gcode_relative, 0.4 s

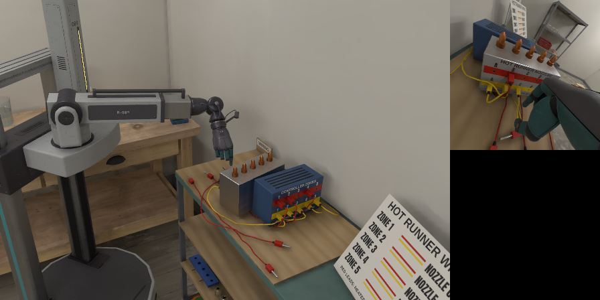R 597 284 964, 13 9 -99, 56 -83 0, 12, tips 15 26 122, 15 69 123, 6 37 87, -8 32 78, -18 32 70. Base. Camera 1206 -1182 1884, -35 80 -48, 92 40 1

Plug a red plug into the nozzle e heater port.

G91 G1 X-12.5 Y-3.5 Z-20.5 A-0.1 B1.1 C15.4 S10.9
